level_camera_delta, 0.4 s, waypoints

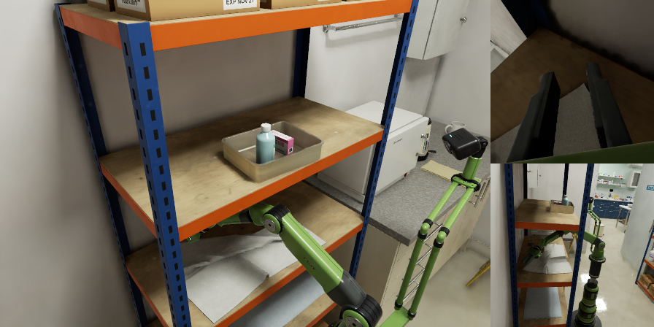R -294 872 947, -88 47 5, 6 1 100, 28. Camera 1875, 0 50 86, 100 1 0

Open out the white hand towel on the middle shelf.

R617506584488513498519
